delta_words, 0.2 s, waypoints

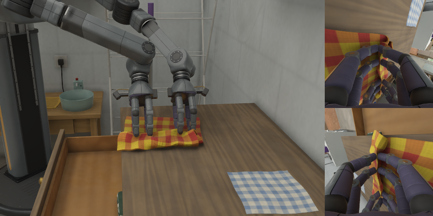R -57 499 1007, 8 72 -69, -8 70 71, 0, tips 22 -13 175, 22 6 176, -22 5 176, -22 -15 176. L 86 499 1035, 7 72 -69, 9 -70 -71, 0, tips 22 4 176, 22 -8 177, -22 -7 176, -22 12 177. Camera 1314, 1 38 93, 100 -1 0

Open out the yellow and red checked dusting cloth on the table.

R right 2 up 2 near 15 tipnear 3 tipright 1 close 1t500533481i500454465m500454464r500550467 L right 3 up 1 near 13 tipnear 3 tipright 1 open 1t500466477i500548464m500547465r500450465
